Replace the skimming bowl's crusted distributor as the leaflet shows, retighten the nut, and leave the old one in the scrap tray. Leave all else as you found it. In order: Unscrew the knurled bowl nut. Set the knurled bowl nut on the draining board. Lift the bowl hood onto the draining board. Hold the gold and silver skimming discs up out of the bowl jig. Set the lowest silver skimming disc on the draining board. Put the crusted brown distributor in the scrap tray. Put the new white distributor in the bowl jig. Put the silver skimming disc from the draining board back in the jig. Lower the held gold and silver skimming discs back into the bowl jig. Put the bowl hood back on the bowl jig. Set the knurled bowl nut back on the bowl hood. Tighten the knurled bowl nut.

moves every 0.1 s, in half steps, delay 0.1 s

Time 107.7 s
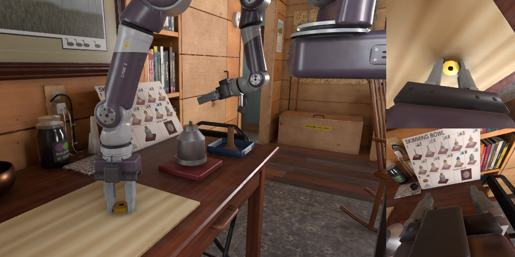C513 R512534517421537548552500585094e554445492 L457583391500600500600500494037e489465386

L502488501
L501474503
L503458503
L506446507
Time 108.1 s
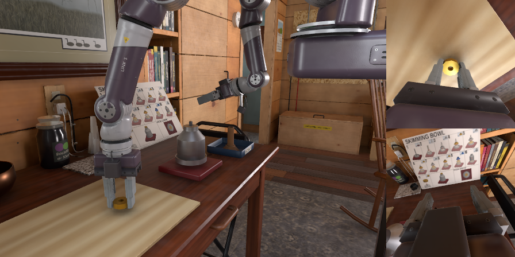C513 R512534517421537548552500585094e554445492 L457578391500600500600500494037e489459387

L509442510
L508450512
L507466509
L504482506
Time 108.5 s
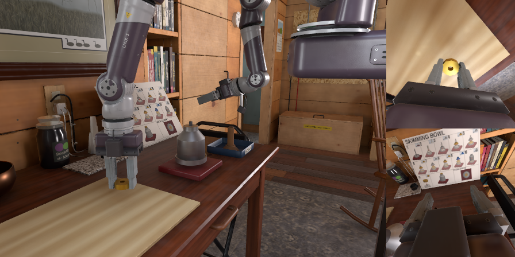C513 R512534517421537548552500585094e554445492 L458568393500600500600500494037e490450388

hold
hold
hold
hold
L506490507
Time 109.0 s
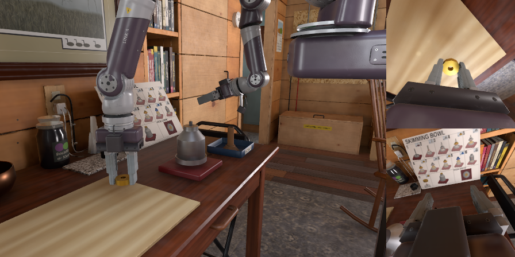C513 R512534517421537548552500585094e554445492 L458567394500600500600500494037e491449388

L513480516
L524466533
L536456552
L546454571
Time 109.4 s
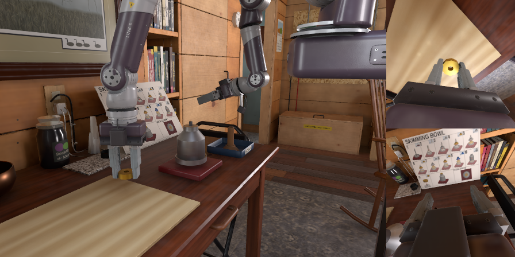C513 R512534517421537548552500585094e554445492 L461562399500600500600500494037e494442393

L552458582
L553460587
L554460587
L555462585
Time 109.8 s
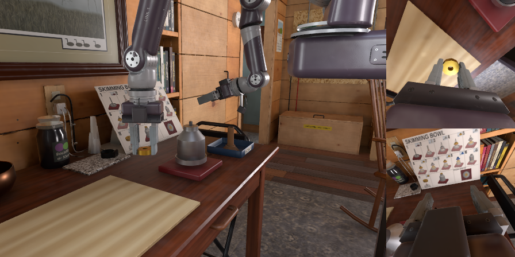C513 R512534517421537548552500585094e554445492 L471552416500600500600500494037e501433405

L555462585
L555462585
L555462585
L558464584
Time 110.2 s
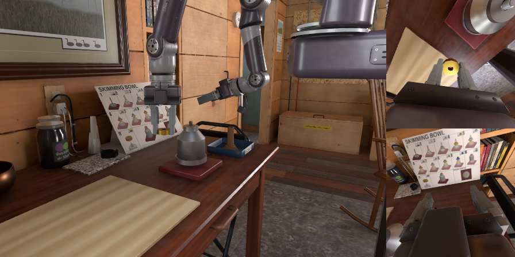C513 R512534517421537548552500585094e554445492 L482544434500600500600500494037e511426415

L555464585
L552464582
L549470579
L540496563
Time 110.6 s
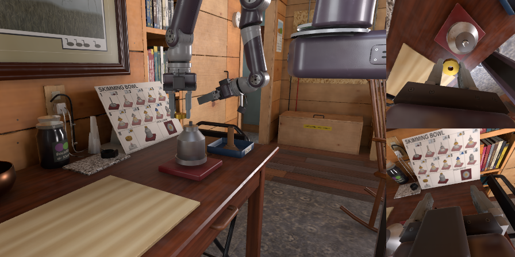C513 R512534517421537548552500585094e554445492 L493537451500600500600500494037e521422424

L530520544
L517536524
L507540509
L502534501
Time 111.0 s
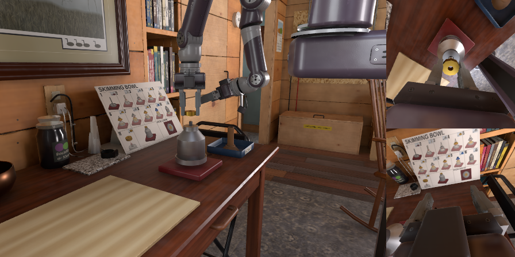C513 R512534517421538548552500585094e554445492 L498541460500600500600500494037e522428429

L503526499
L503516499
hold
L502502501
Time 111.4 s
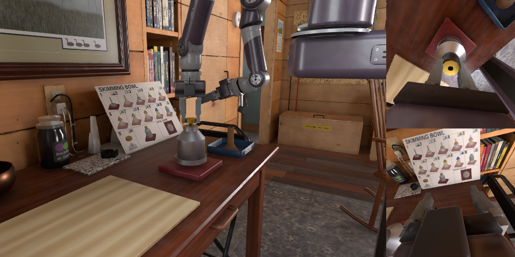C513 R512534517421537548552500585094e554445492 L498545459500600500600500494037e521430430

hold
L502500501500508500500
L501500503500546500500
L501500503500588500500
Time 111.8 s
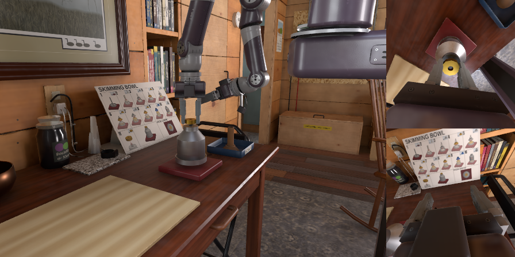C513 R512534517421537548552500585094e554445492 L498545459500600500599500489037e521430430

L501500503500612500500
L501500503500616500500
L502500501500618500500
L502502501500618500500
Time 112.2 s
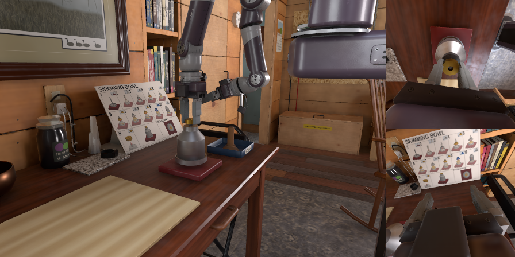C513 R512534517421537548552500585094e554445492 L498545459500600500563500422037e521431430

L502502501500618500500
L502502501500618500500
L502502501500618500500
L502502501500616500500
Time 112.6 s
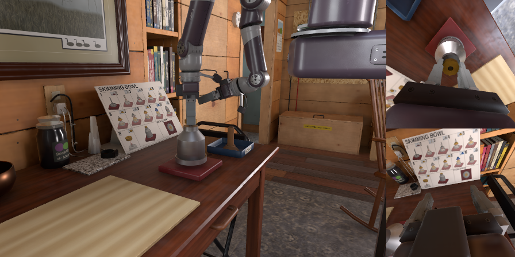C513 R512534517421537548552500585094e554445492 L498545459500600500484500401037e521431430

L502502501500618500500
L502502501500616500500
L501502503500618500500
L501502503500618500500
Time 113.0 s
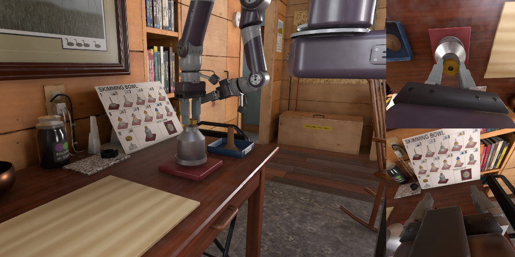C513 R512534517421537548552500585094e554445492 L498545459500600500416500445037e521431430

L501502503500618500500
L502502501500618500500
L502502501500616500500
L502502501500618500500
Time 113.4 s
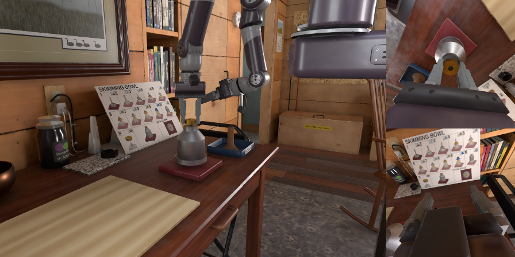C513 R512534517421537548552500585094e554445492 L498546459500600500404500526037e521431430

L504502501500616500500
L504502501500616500500
L504502501500616500500
L504502501500610500500
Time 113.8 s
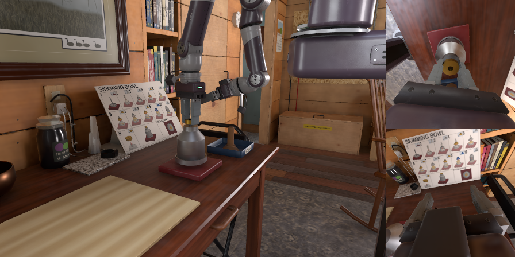C513 R512534517421537548552500585094e554445492 L498546459500600500455500589037e521431430

L504502501500572500500
hold
L504502501500506500500
hold
